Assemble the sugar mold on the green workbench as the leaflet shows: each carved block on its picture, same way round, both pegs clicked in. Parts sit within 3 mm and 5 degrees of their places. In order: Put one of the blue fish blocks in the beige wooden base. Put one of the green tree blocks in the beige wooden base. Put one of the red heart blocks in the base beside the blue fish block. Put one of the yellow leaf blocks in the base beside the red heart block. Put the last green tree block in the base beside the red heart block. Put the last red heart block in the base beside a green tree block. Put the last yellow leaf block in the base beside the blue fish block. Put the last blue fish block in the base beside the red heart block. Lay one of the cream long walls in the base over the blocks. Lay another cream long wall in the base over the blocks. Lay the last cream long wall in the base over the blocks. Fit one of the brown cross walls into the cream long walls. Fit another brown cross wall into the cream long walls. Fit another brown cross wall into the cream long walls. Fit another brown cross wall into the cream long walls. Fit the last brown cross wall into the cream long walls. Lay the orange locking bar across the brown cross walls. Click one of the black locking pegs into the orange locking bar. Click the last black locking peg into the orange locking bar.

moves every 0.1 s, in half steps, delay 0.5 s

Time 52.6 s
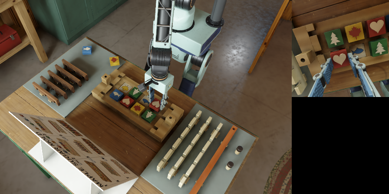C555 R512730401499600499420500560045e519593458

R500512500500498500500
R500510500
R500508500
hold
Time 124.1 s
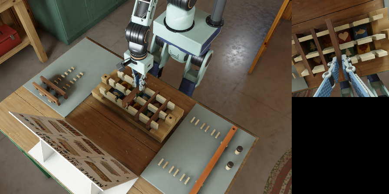C555 R493717413499600499420500560011e519587472

R500518502
R502520500
R500524500
R500524500
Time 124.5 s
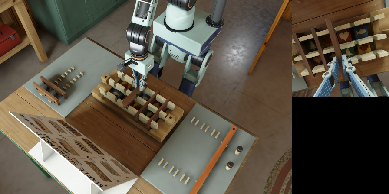C555 R493717413499600499420500560011e519587472

R500524500
R500522500
R500520500
R500518500
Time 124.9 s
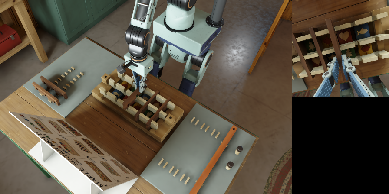C555 R493720413500600498420501560011e517588471

R500522500
R500526502
R500526502
hold
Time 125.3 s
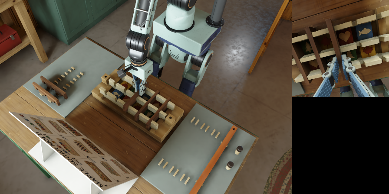C555 R493726413500600499420501560011e515590467

hold
hold
R500510502500500500500
R500502502
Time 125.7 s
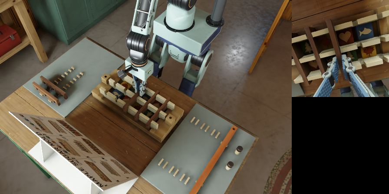C555 R493726413500600498420501560012e515590467

R500508502
R500518502
R500522502
R500524502
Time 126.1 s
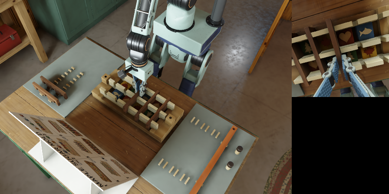C555 R493727413500600498420501560011e515590467

R500526502
Re484510491
hold
hold
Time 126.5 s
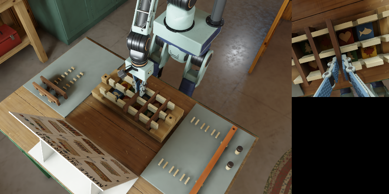C555 R493727413500600497420501560011e515590467

hold
hold
R500510502500500500500
R500502502
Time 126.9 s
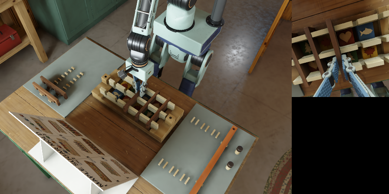C555 R494727413499600497420501560011e515590467

R500508502
R500516502
R500520502
R500524502
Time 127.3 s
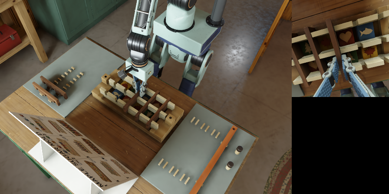C555 R493727413499600497420501560011e514590467

hold
hold
hold
R500514502
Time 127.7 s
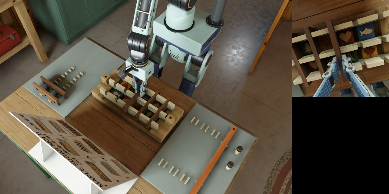C555 R494727413499600497420502560011e514590467

R500504502
R500496502
R500492500
R500492498
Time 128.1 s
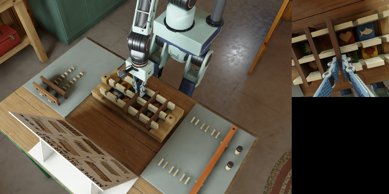C555 R494727413499600496420502560011e514590467

hold
R500498500
hold
hold
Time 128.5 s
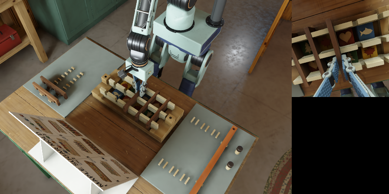C555 R493727413499600497420501560011e515590468

R500504500
R500506500
R500508500
R500510500
R500512500
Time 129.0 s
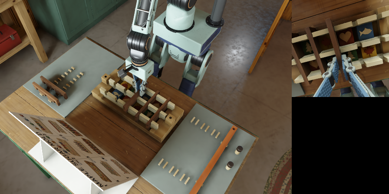C555 R494726413500600497420501560011e515589468

R500514500
R500512500
R500510500
hold
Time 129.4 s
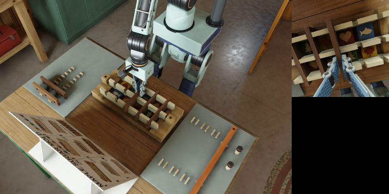C555 R494727413500600497420501560011e515590468

hold
hold
R500502500500500500515
hold
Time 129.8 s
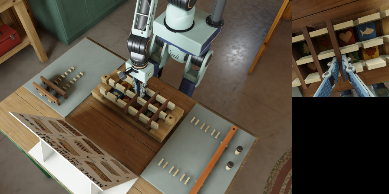C555 R493730413500600497420501560011e514591466

hold
hold
R500494500
R500484500
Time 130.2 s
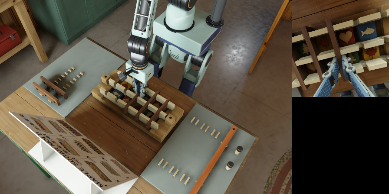C555 R493730413499600497420501560011e513591465

R498468500500502500500
R494452500500504500500
R474446503500512500500
R444446506500526498500
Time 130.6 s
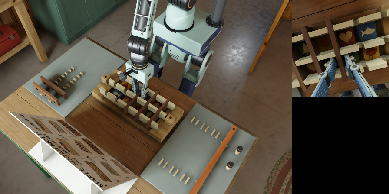C555 R493730413499600497420501560026e513591465

R420458507500536498500
R406472509500544498500
R402484511502546498500
R402494511502546500500
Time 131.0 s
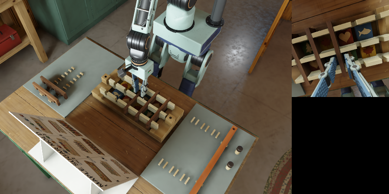C555 R493724413499600497421501561026e516589469

R400498511502548500500
R400502511500548500500
R400506511500548500500
R400508511500546500500
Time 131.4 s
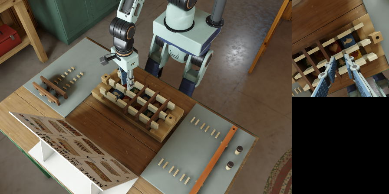C555 R480715414500600497435502576026e514588473

R400512511500546502500
R402514511502546502500
R402516511502546502500
R402518511500546502500
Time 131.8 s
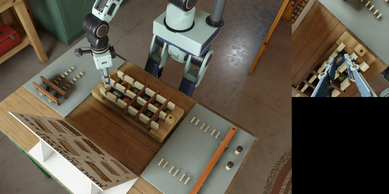C555 R455713417500600498471502596026e505592469

R400522511500546502500
R402526511500546500500
R412528509500542502500
R424528510500536502500
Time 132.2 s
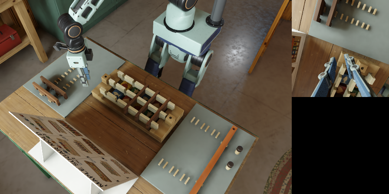C555 R433715419500600499506501600026e494601464

R444526504500526502500
R464524503500518502500
R480518501500510502500
hold
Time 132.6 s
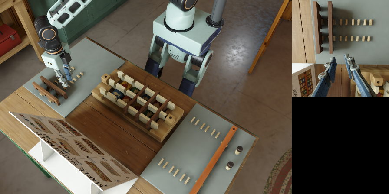C555 R412720422501600499540500592026e482614460

R498502500
hold
hold
R502510500
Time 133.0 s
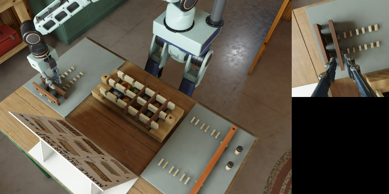C555 R399726423500600500559500581026e473626458

R502522500
R500530500
R500532500
R500528500
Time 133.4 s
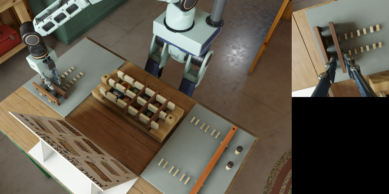C555 R398727423500600500560500580026e473627458

R500522500
R500512500
hold
hold
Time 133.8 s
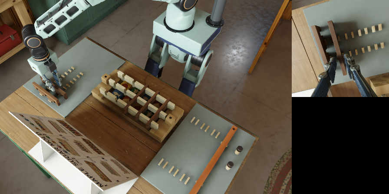C555 R398731423500600500560500580026e472628457

R500500500500500500480
hold
hold
hold
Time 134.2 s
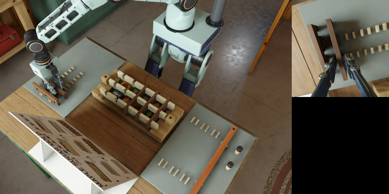C555 R398736423500600500560500580026e471631457

hold
hold
R500498500
R500488500
R504474500
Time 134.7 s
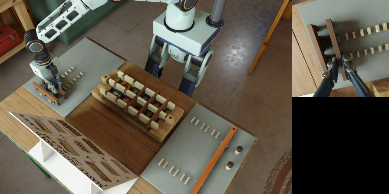C555 R398736423500600500560500580012e471631457

R516460501500492500500
R532450499500482500500
R558446498500468500500
R582448499500456500500
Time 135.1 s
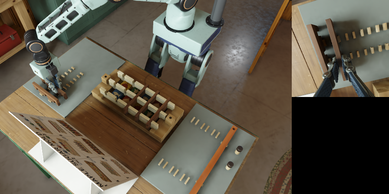C555 R398736423500600500560500580011e471631457

R596454499500448500500
R602462497500446498500
R606470497502444498500
R606474497502442498500e555444534
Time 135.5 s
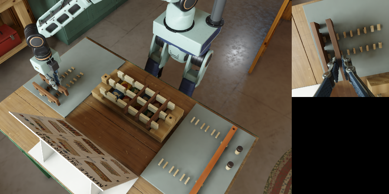C555 R401728423499600499554501584011e475623458

R606478497502442498500
R606482499502442498500
R610486497500442498500
R608488497500442498500
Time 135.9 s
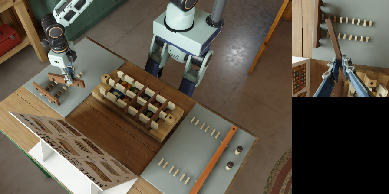C555 R421718423498600499520502598011e488606463

R608494499502440498500
R604500499502444498500
R594508499502450498500
R576514498500460498500
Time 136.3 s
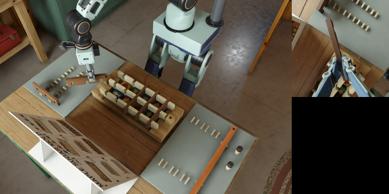C555 R445713422498600499476500597011e501594470

R552522498500472498500
R528524499500484498500
R512516498
R502504500500498500500
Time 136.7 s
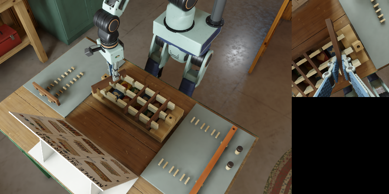C555 R469712422499600499436500577011e513587476

hold
R500500500
R500502500
R500508500
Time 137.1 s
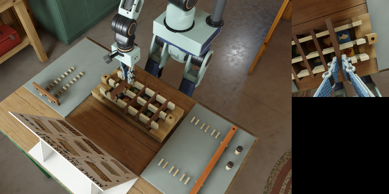C555 R481716422499600500420500560011e516586476

R500514502500500498500
R500520502
R500522500
R500524500
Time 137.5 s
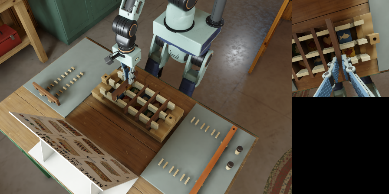C555 R481717422499600500420500560011e515586476

R500522500
R500522500
R500522500
R500522500
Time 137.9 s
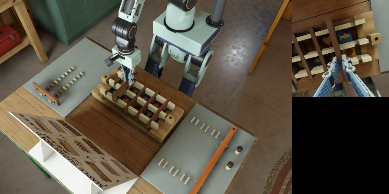C555 R481720422500600500420501560011e514587475

R500520500
R500516500
R500510500
hold
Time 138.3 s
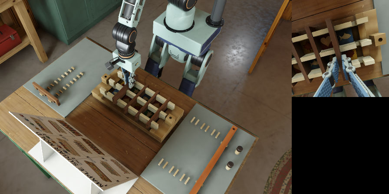C555 R481725422500600500420500560011e511589472

hold
hold
R500500500500500500515
hold
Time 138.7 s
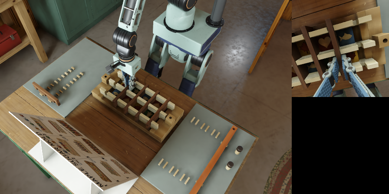C555 R481729422500600500420501560011e509591469

hold
hold
R500498500
R500490500
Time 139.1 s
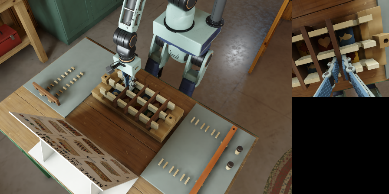C555 R481730422500600500420501560011e509591469

R500478500
R496460500500502500500
R484450497500508500500
R452458494500524500500
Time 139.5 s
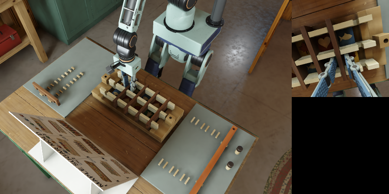C555 R481730422500600499420500560026e509591469

R418476493500542498500
R400488493500550498500
R396494493500552500500
R398498491500552502500
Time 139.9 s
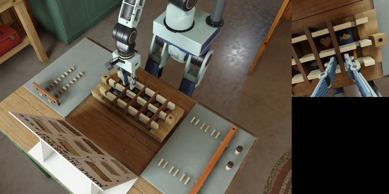C555 R480723422500600499421500561026e511589472

R398502491502550502500
R396504491502550502500
R396504491500552502500
R394506493498552502500
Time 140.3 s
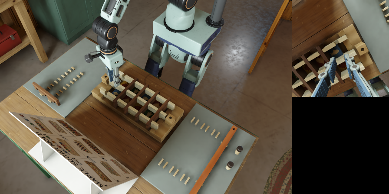C555 R465718421501600499439501579026e508591472

R398508493498550502500
R400510493500550502500
R396512491500552502500
R398516491500550502500
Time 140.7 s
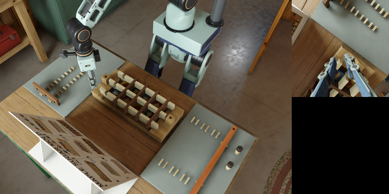C555 R443718419500600500474500597026e498598466

R400518493500550502500
R414520491500544502500
R426522492498536502500
R448522494498524504500
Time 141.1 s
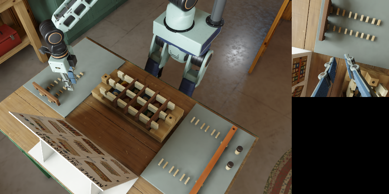C555 R417720417500600500518500598026e486610460

R468520497500514504500
R484512497500508502500
hold
hold
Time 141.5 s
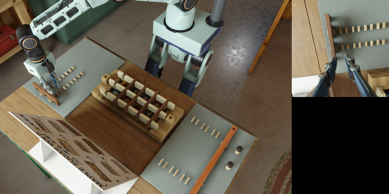C555 R399723415501600500549499587026e473629455

hold
hold
hold
R500510500
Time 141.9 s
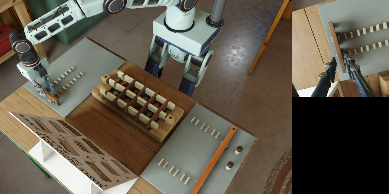C555 R391727414500600500560500580026e468641455

R500520500
R500528500
R500530500
R500528500
R500522500
